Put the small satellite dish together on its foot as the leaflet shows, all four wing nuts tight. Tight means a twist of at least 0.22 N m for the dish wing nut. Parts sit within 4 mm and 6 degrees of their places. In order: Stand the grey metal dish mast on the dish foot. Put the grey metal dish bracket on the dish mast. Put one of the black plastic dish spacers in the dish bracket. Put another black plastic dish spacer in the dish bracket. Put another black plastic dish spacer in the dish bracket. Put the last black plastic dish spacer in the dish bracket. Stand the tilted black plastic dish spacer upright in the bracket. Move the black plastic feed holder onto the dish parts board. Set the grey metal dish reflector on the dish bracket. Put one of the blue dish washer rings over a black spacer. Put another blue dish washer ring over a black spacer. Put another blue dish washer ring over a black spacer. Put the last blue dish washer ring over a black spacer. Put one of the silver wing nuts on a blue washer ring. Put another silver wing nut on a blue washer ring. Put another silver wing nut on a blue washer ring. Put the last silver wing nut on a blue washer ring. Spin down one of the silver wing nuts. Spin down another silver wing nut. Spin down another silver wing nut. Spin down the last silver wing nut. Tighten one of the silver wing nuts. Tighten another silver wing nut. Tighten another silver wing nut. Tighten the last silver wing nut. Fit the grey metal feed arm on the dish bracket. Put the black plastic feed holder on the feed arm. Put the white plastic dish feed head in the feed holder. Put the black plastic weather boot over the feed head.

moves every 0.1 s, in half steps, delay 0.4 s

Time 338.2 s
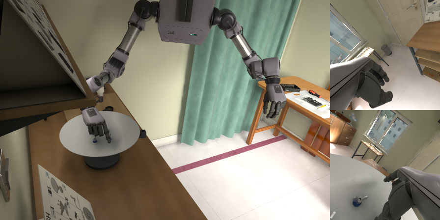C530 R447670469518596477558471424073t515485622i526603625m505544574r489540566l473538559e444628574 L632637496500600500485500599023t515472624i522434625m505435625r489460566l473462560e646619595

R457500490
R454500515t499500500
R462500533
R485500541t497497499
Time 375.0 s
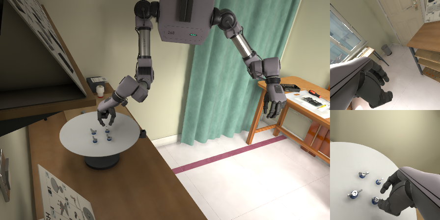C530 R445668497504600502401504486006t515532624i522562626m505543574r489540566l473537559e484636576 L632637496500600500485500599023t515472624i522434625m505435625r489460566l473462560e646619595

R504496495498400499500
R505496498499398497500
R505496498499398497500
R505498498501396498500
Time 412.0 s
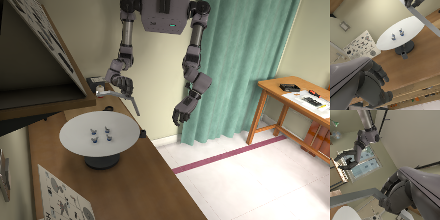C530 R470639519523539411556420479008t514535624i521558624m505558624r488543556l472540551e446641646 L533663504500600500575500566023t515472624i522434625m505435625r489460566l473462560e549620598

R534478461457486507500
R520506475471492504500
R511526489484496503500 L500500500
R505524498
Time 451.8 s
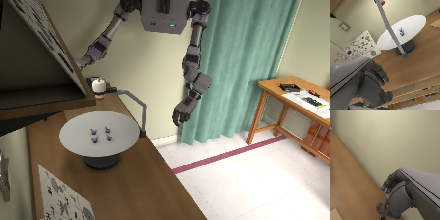C530 R360671546500600501429501429028t515526624i522569625m505569625r489540565l473538559e405627639 L533663504500600500575500567023t515472624i522434625m505435625r489460566l473462560e549620598

R460584532
R482568513
R497544503500502500500
R503520499
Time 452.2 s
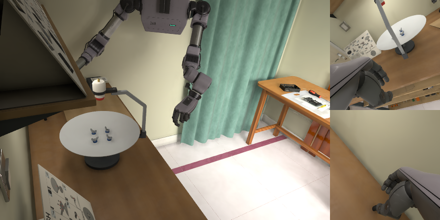C530 R343691559500600501427501432034t515523625i523571625m505571625r489540566l473538559e399625646 L533663504500600500575500567023t515472624i522434625m505435625r489460566l473462560e549620598

hold
hold
hold
R502518501
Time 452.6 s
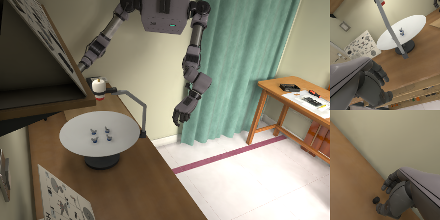C530 R341701561501600501426501432034t515523625i523571625m505571625r489540566l473538559e402626642 L533663504500600500575500567023t515472624i522434625m505435625r489460566l473462560e549620598

R504536501
R504542501
R501534503499500502500
R499520502
hold
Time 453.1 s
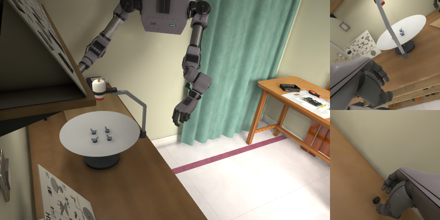C530 R341702561500600501426501432034t515523625i523571625m505571625r489540566l473538559e403626640 L533663504500600500575500567023t515472624i522434625m505435625r489460566l473462560e549620598

hold
Rt500503500i500499500m500499500
Rt500506500i500496500m500495500
Rt500506500
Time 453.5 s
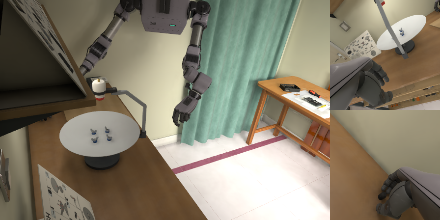C530 R341710562500600500426500432034t515523625i523571625m505571625r489540566l473538559e406626635 L533663504500600500575500567023t515472624i522434625m505435625r489460566l473462560e549620598

Rt500505500i500496500m500495500
Rt500505500i500496500m500495500
Rt500504500i500496500m500495500
Rt500504500i500496500m500495500
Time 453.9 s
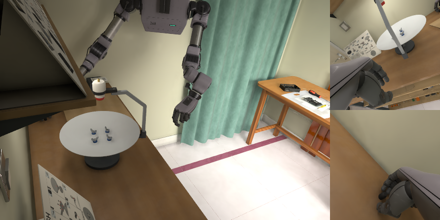C530 R341710561500600500426500432027t515526625i522569625m505569625r489540566l473538559e406626635 L533663504500600500575500567023t515472624i522434625m505435625r489460566l473462560e549620598

Rt500505500i500496500m500495500
Rt500505500i500496500m500495500
Rt500505500i500495500m500495500
Rt500500499i500501500m500495500
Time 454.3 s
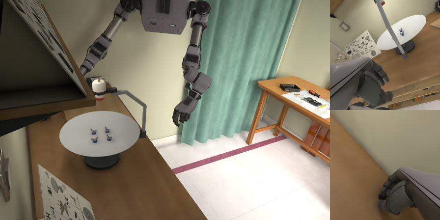C530 R341710561500600500426500432016t515532625i522564625m505562625r489540566l473538559e406626635 L533663504500600500575500567023t515472624i522434625m505435625r489460566l473462560e549620598

Rt500503499i500498500m500499500
Rt501508498i500496499m500498499r500500499l500500499
Rt501513496i499493498m500497498r500500497l500500497
hold
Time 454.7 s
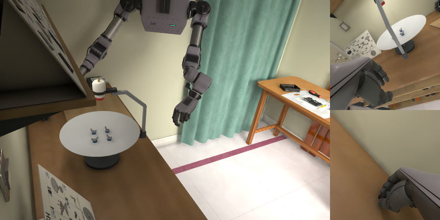C530 R341710561500600500426500432010t515535625i522561626m505557626r489540566l473538559e406626635 L533663504500600500575500567023t515472624i522434625m505435625r489460566l473462560e549620598

R500496500t501511497m500496498r500500497
R501470498r500500497l500500498
R505442493500498500500i499493498l500500498
R523420479500494500500t502512497m500495498r500500497l500500498
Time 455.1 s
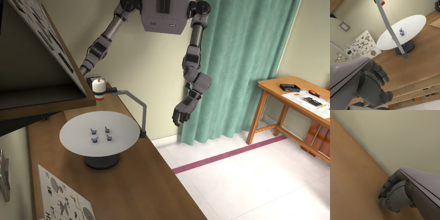C530 R341710561500600500426500432008t515536624i522561626m505556625r489540564l473538558e406626635 L533663504500600500575500567023t515472624i522434625m505435625r489460566l473462560e549620598

R544408461501492498500t502513496i499492498r500501497l500501498
R559408450501490498500t502514495i499491497m500494497l500501498
R568410444502490501500r500501497l500501498
R572418444503490499500r500501498l500501498
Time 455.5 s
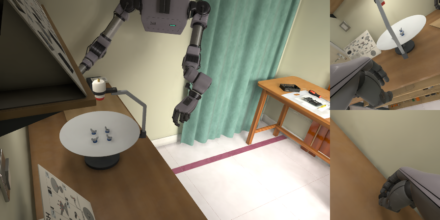C530 R342701560499600500427500432007t515536625i522561626m505556625r489540561l473538555e404626640 L533663504500600500575500567023t515472624i522434625m505435625r489460566l473462560e549620598

R576420441501490498500
R576416441501488498500
R577414443500488500500m500496498r500501499l500501499
R577418443500490500500
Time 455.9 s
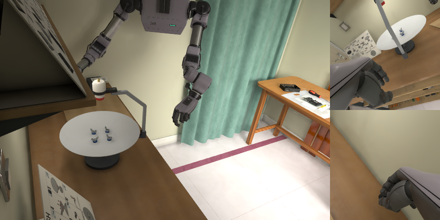C530 R355681550499600501432500427007t515537625i522561626m505555625r488541557l473539553e402627644 L533663504500600500575500567023t515472624i522434625m505435625r489460566l473462560e549620598

R577420443501490498500
R577418443501490498500
R574416446500490500500t501511496i499492497
R577416443500488500500t501509497i499493498m500498499
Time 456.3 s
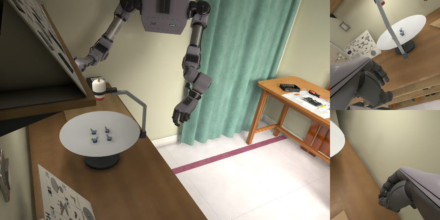C530 R371663537499600501438500421006t515537624i522561626m505555625r488542556l472540551e408628636 L533663504500600500575500567023t515472624i522434625m505435625r489460566l473462560e549620598

R579416442500488500500
R579418442500490500500
R579422444501490498500
R578422446500488500500
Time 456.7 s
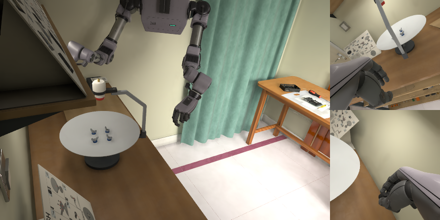C530 R387646525499600500444500417007t515537624i522561626m505555625r488543556l472540551e419627621 L533663504500600500575500567023t515472624i522434625m505435625r489460566l473462560e549620598

R577420448500488500500
R579420449500490500500
R582414445498488499500
R583416444498488499500
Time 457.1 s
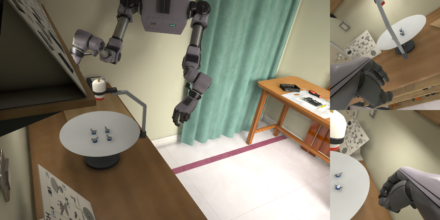C530 R407626511499600500452500412007t515537624i522561626m505556625r488543556l472540551e436618601 L533663504500600500575500567023t515472624i522434625m505435625r489460566l473462560e549620598

R581418445500488500500
R577424443500486500500
R567442446500484500500
R546482462501488498500
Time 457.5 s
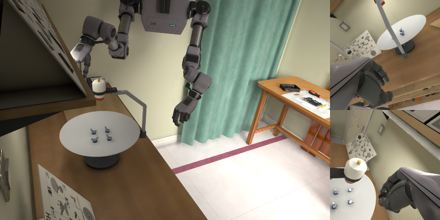C530 R422610501500600500459499409007t515537624i522561626m505556625r488543556l472540551e446608591 L533663504500600500575500567023t515472624i522434625m505435625r489460566l473462560e549620598

R526516478t502511497i499491497m500497499
R510522491498498499500t502513496m500496499
Rt501509497i499492497m500498499
hold
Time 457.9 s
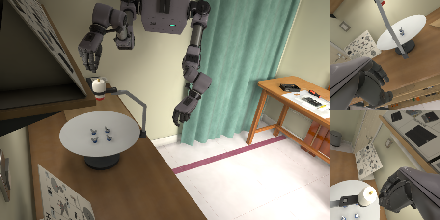C530 R437596489500600500469500405007t515537624i522561626m505556625r488543556l472540551e455591581 L533663504500600500575500567023t515472624i522434625m505435625r489460566l473462560e549620598

hold
hold
hold
R503504499
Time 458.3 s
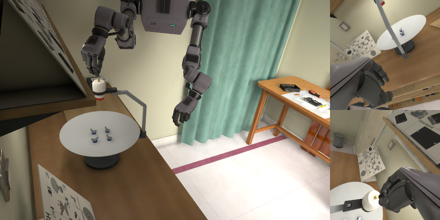C530 R440599487500600500470500404007t515536624i522561625m505555625r488543556l472540551e457590580 L533663504500600500575500567023t515472624i522434625m505435625r489460566l473462560e549620598

R506508496
R507510494
R506508496
R503508497
R503510499
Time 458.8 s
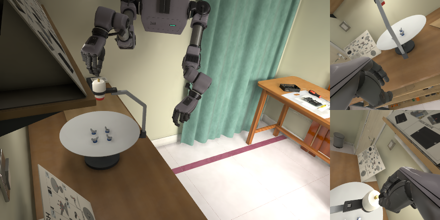C530 R440599487500600500470500405007t515536624i522561625m505555625r488543556l472540551e457590580 L533663504500600500575500567023t515472624i522434625m505435625r489460566l473462560e549620598

hold
hold
hold
R498500499502500494500
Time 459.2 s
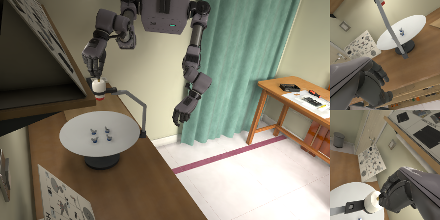C530 R441601486500600500470500405007t515536624i522561625m505555625r488543556l472540551e458590580 L533663504500600500575500567023t515472624i522434625m505435625r489460566l473462560e549620598

R498500499506500485500
R496500499506500485500
R497502501
R499502502501500498500
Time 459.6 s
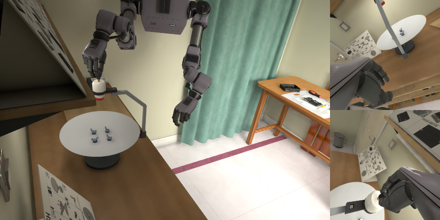C530 R441602486501600500470500405007t515536624i522561625m505555625r488543556l472540551e458590581 L533663504500600500575500567023t515472624i522434625m505435625r489460566l473462560e549620598

R500504500
hold
R500504500
hold
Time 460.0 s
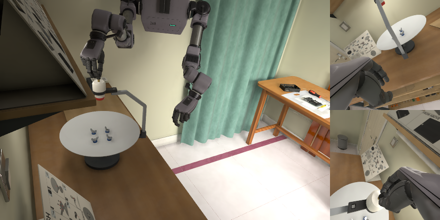C530 R441602486508600503470505405007t515536624i522561625m505555625r488543556l472540551e455589580 L533663504500600500575500567023t515472624i522434625m505435625r489460566l473462560e549620598

hold
hold
R500502500
R501506498
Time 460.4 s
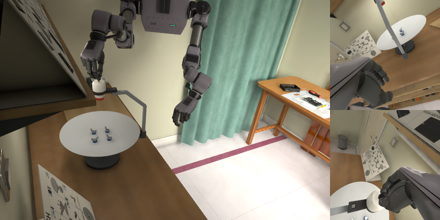C530 R441603486508600503471505405007t515536624i522561625m505555625r488543556l472540551e455589580 L533663504500600500575500567023t515472624i522434625m505435625r489460566l473462560e549620598

R501508498
R500508500
R499508502
R500506500
R500504500
Rt502510497m500499500
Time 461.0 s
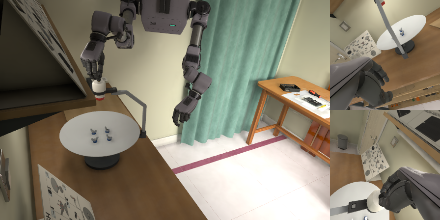C530 R441604486508600503470505405007t515536624i522561625m505555625r488543556l472540551e455590580 L533663504500600500575500567023t515472624i522434625m505435625r489460566l473462560e549620598

hold
hold
R500504500
hold
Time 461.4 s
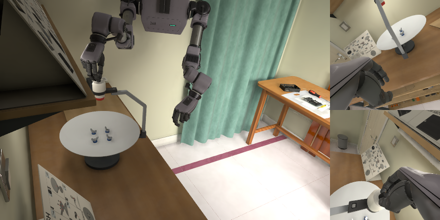C530 R441605486508600503470505405007t515536624i522561625m505555624r488543556l472540551e455590580 L533663504500600500575500567023t515472624i522434625m505435625r489460566l473462560e549620598

hold
Rt502512496i499491497m500498499
hold
Rm500497499
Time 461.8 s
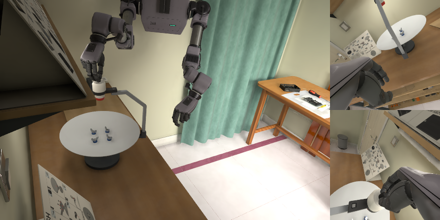C530 R441605486508600503470505405007t515536624i522561625m505556625r488543556l472540551e455590580 L533663504500600500575500567023t515472624i522434625m505435625r489460566l473462560e549620598

hold
Rt502512496
Ri499490497
Rt501506499i500495499m500499500
Rt500499500i500499500m500500499
Ri500501500m500501500
hold
Rt500500499i500501499m500501500
Rt500499500i500501500m500502500
Rt500494500i500505500m500506500
Rt500491500i501509500m500513500r500498505l500499504
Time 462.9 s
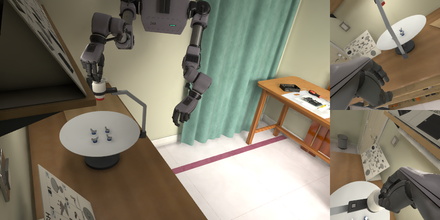C530 R441605486508600503470505405010t515535624i522562626m505556625r488543556l472540551e455590580 L533663504500600500575500567023t515472624i522434625m505435625r489460566l473462560e549620598

Rt500491500m500515500r500499505l501497505
Ri500504500m500508501r500500506l501498506
Ri500499500m500501501r500499505l500499505
Rr500499505
R499482504t500498500i500499500m500499500l500500502
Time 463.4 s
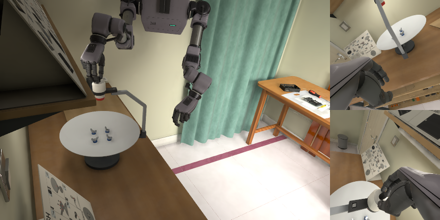C530 R441606486508600503471505405024t515529624i522569625m505565625r488541558l472539553e455590580 L533663504500600500575500567023t515472624i522434625m505435625r489460566l473462560e549620598

R500450506497496501500t500499500m500501500
R497436525490488503500t500496500i500503500m500504500
R495448558482476504500t500494500i501506500m500507500
R495468588476470506500t500499500i500501500m500501500
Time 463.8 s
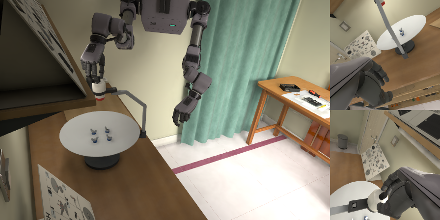C530 R441605486508600503471505405030t515525624i523570625m505569625r489540565l473538559e455590580 L533663504500600500575500567023t515472624i522434625m505435625r489460566l473462560e549620598

R495480605476466508500t500498500i500502500m500502500
R494486613476464508500t500495500i500504500m500504500
R494494600480468507500t500491500i501509500m500508500
R497498576486478508500t500489500i501511500m500510500
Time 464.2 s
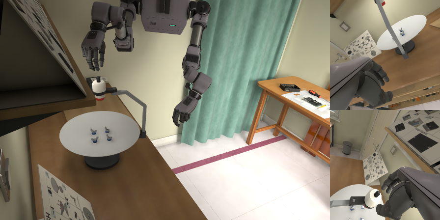C530 R440593497505599491485492401040t515520624i523574625m505575626r489541566l473538559e454599585 L533663504500600500575500566023t515472624i522434625m505435625r489460566l473462560e549620598

R498500540494488504500
R499502515
hold
Rm500501500
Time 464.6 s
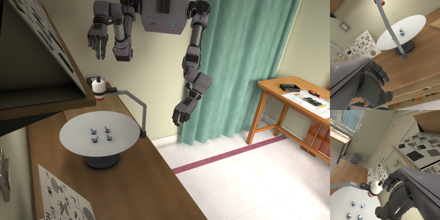C530 R439591516503597477506477403050t515514624i523580625m505580626r489541566l473538559e451612594 L533663504500600500575500566023t515472624i522434625m505435625r489460566l473462560e549620598

hold
hold
hold
hold
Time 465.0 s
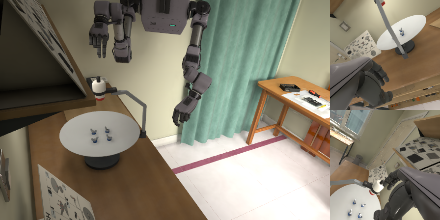C530 R439591519502597476510476403062t515508624i524585625m505585626r489541566l473538559e450615597 L533663504500600500575500567023t515472624i522434625m505435625r489460566l473462560e549620598

hold
hold
hold
hold
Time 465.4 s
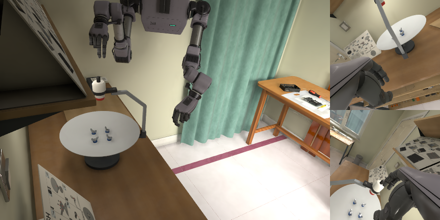C530 R439591519502597476509476403063t515508624i524585625m505586625r489541566l473538559e450615597 L533663504500600500575500567023t515472624i522434625m505435625r489460566l473462560e549620598

hold
hold
hold
hold
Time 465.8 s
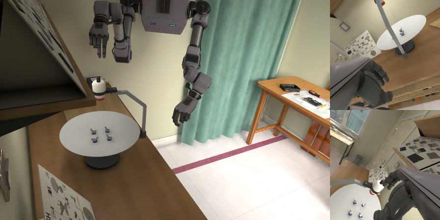C530 R439591519502597476509476403063t515508624i524585625m505586625r489541566l473538559e450615597 L533663504500600500575500567023t515472624i522434625m505435625r489460566l473462560e549620598

done
